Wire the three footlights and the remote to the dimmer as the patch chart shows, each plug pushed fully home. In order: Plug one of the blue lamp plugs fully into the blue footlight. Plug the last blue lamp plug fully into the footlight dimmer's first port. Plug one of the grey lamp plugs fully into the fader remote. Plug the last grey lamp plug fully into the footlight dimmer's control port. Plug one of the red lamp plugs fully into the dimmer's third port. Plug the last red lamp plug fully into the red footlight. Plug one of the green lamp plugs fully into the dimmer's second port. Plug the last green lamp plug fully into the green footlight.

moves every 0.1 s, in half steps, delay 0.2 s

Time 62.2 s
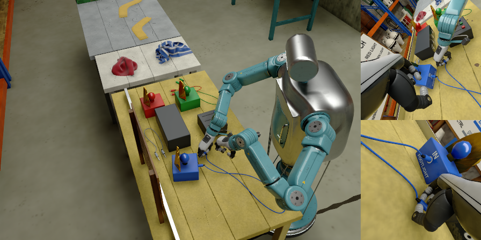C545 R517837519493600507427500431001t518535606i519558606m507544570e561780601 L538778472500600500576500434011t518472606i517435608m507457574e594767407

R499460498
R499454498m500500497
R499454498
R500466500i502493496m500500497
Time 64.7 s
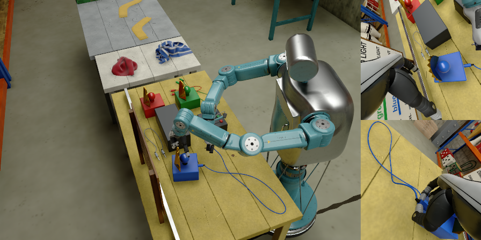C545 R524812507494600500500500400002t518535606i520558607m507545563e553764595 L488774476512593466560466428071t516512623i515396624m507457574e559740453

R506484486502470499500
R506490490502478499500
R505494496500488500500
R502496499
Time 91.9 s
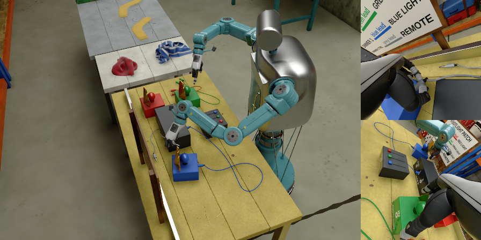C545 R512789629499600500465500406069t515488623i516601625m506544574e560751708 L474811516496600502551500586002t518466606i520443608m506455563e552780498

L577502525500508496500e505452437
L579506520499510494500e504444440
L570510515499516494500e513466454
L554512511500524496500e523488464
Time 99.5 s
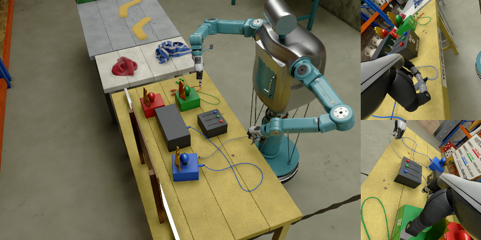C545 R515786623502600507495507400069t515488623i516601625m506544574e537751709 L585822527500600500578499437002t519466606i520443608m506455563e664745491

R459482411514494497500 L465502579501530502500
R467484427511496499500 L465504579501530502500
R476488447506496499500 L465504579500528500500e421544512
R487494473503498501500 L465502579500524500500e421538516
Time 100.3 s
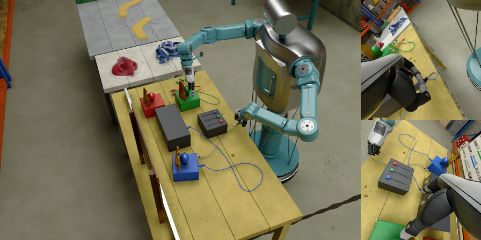C545 R503781597506598521502521402069t515488623i516601625m506544574e530744671 L569823563500600499544499410002t519466606i520443608m506455563e633766494

L475502563503510501500
R500500500 L477502562502510499500
L477500562500508500500
L478500560498508501500
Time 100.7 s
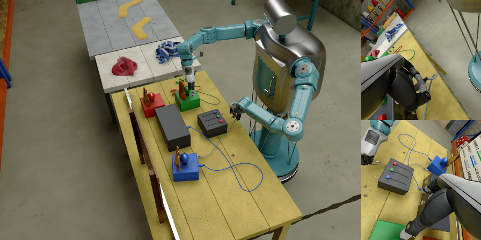C545 R503781597505598521502521402069t515488623i516601625m506544574e529744671 L564824577500600500537500407002t519466606i518443607m506455563e620773500

L478502560501506502500
L478502560501506502500
L478500560500506500500
L478500560500506500500
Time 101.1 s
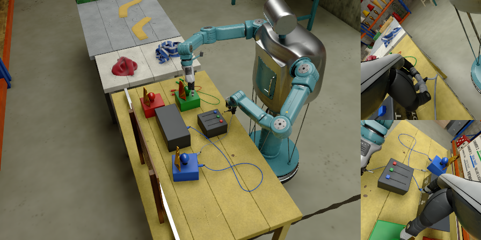C545 R503781597506598521502521402069t515488623i516601625m506544574e529744671 L559824590500600500532500405002t519466606i518443607m506455563e608777509

L478500560
L480498554501504502500
L483498546501504502500e466496535
L491498527e479494521
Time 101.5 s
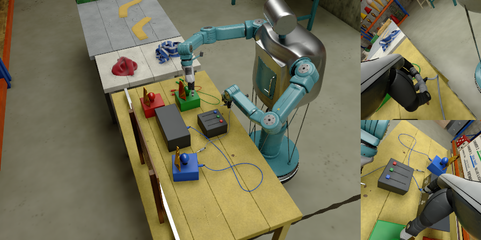C545 R503781597506598521502521402069t515488623i516601625m506544574e529744671 L554824603500600500528500404002t519466606i518443607m506455563e599779518

L497498508500502500500
hold
L500500500
hold
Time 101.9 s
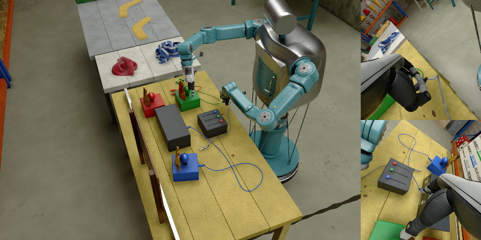C545 R503781597506598521502521402069t515488623i516601625m506544574e529744671 L552824608500600500526500403002t519466606i518443607m506455563e594779523

hold
R505516487496494500500 L506494475500498500500
R510536471489488501500 L513488449500496500500
R514554455486482503500e504532485 L518486431500496500500
R515562448481478503500 L520484423500496500500
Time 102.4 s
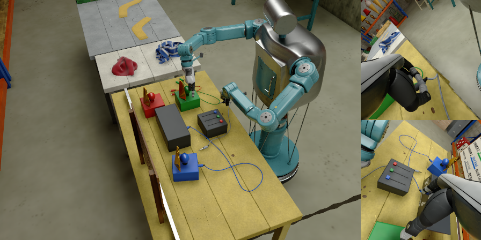C545 R504784595505598519505519402069t515488623i516601625m506544574e529745671 L553823604500600500527500404002t519466606i518443607m506455563e595778522

R516568446480478501500 L518484418500494500500
R518570445480478501500 L519484420
R519568444480478501500 L518486431499496498500
R518564447480478501500 L514488446499496498500
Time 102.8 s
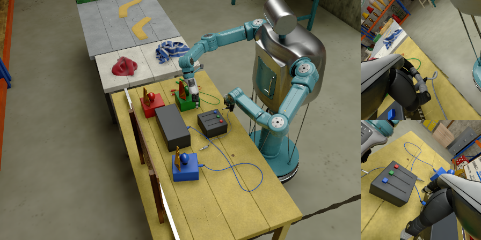C545 R507797583502600506520506402069t515488623i516601625m506544574e531753666 L557819588499600500531500405002t519466606i518443607m506455563e605775510

R513552458482482500500 L507494470
R508538471488488499500
R502520486494494501500 L500500500
hold
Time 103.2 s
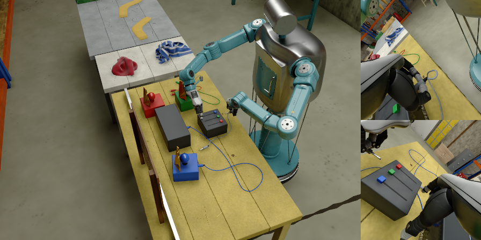C545 R510810572502600493534493406069t515488623i516601625m506544574e535763657 L560817578500600500533500405002t519466606i518443607m506455563e613771503

R500500500500500500500
hold
Lt499493497
hold
hold
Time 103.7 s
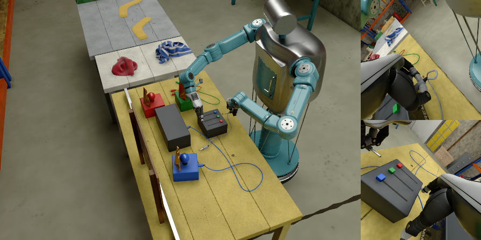C545 R510811571502600492536492407069t515488623i516601625m506544574e536764655 L559817578500600500533500405002t519466606i518443607m506455563e613771503

hold
R500502500503504501500 L501522502
R500504500507508501500 L503546501
R501506502509510500500 L499552498
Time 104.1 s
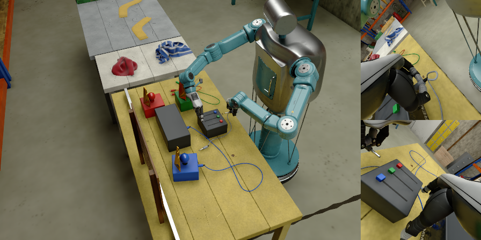C545 R510811571502600492536492407069t515488623i516601625m506544574e536764655 L559818578500600500533500405002t518466606i519443607m506455563e613771503

R503506501509510500500 L494544496
R503506501509512500500 L495526498
R503506501509512500500 L497510499
R503506501509510500500
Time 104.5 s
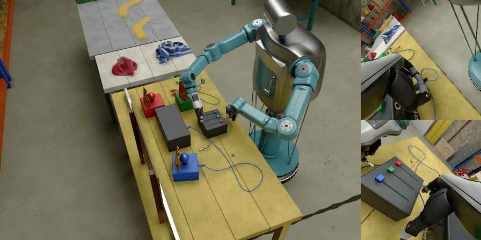C545 R511813572502600498528498404069t515488623i516601625m506544574e536764655 L559828578500600500532500405002t518466606i519443607m506455563e614776504

R502506499509510500500
R502506499509510500500
R501504502509510500500
R501504502509510500500e498488496
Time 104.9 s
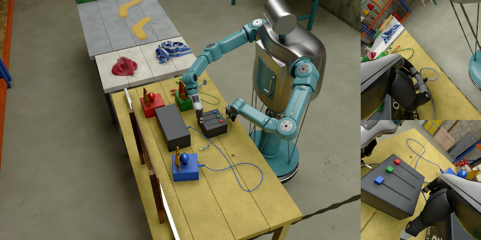C545 R511814572502600505520505402069t515488623i516601625m506544574e536763655 L559828578500600500532500405002t518466606i519443607m506455563e615776505

R501506502509510500500
R501506502509510500500
R501506502509512500500
R501506502508512498500
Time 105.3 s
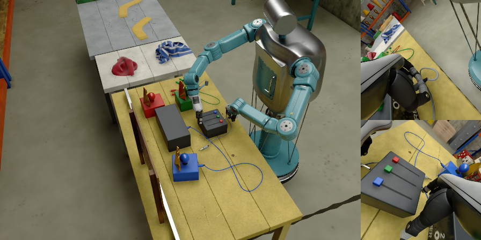C545 R511815573503599512513511401069t515488623i516601625m506544574e536761654 L559828578500600500533500405002t518466606i519443607m506455563e615776505

R503504501510510497500
R503504501510510497500
R503504501508510498500
R501504502
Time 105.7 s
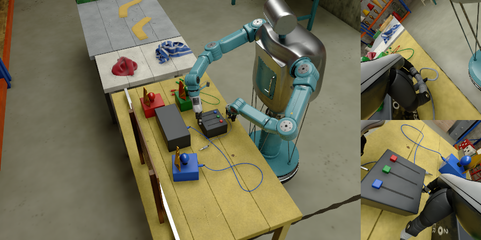C545 R512816573505598518505518402069t515488623i516601625m506544574e536760652 L559828578500600500533500405002t518466606i519443607m506455563e615776505

R500502500
hold
hold
L494502496
L485506492502498499500
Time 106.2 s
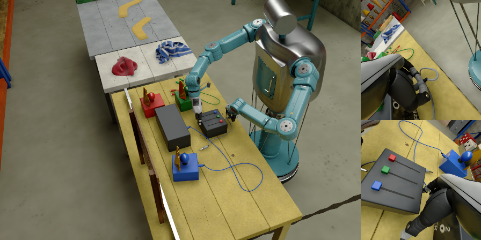C545 R512817573506598521502521402069t515488623i516601625m506544574e537760651 L559828578500600500533500405002t518466606i519443607m506455563e615776505

L482504491
L486500494500498500500
L486498494
L486500494
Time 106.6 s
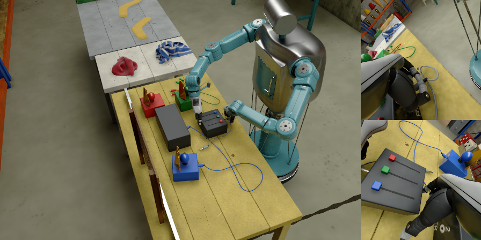C545 R512817573506598521502521402069t515488623i516601625m506544574e537760651 L556829576500600500533500406002t518466606i519443607m506455563e614776505

L491500495
hold
hold
Ri500506498
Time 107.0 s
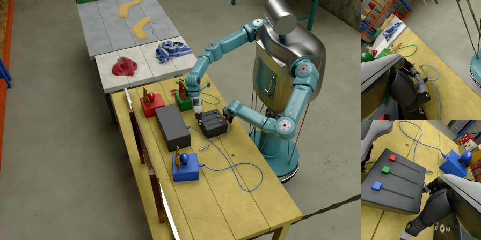C545 R512817573506598521502521402069t515488623i516601625m506544574e537760651 L554829576500600500534500406002t518466606i519443607m506455563e613776506

hold
R500500500i500504499 L496500495497500508500t501487493i502511494
R503500501 L492498493493500521500t502484491i503515492
R505500502 L489496492489498532500t502483490i503515491
R505500502 L488496493488498535500i504516491
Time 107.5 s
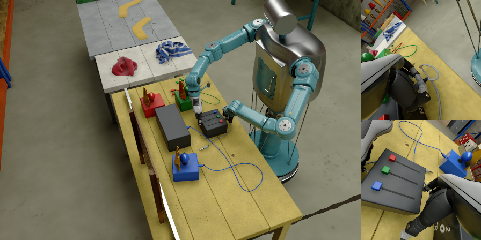C545 R512817573506598521502521402072t515488623i515606624m506544574e537760651 L554829575498600499533500406002t518466606i519443607m506455563e613776505

R505500502 L488496493488498535500e522500489
R505500502 L487496491488498535500
L490496494491498527500
Ri502498501 L487494491496500515500
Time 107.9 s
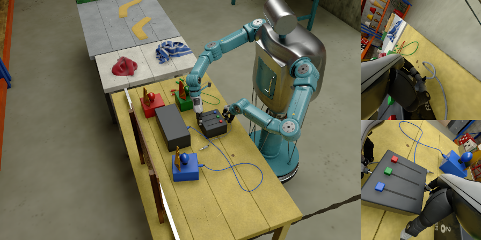C545 R513816574506598521501520402072t515488623i514606623m506544574e536760652 L552829574478597492534500406001t519465605i518443607m506455563e618776503

L487494491
Ri503498501
Ri503497502 L490496494499498503500
Ri504497502
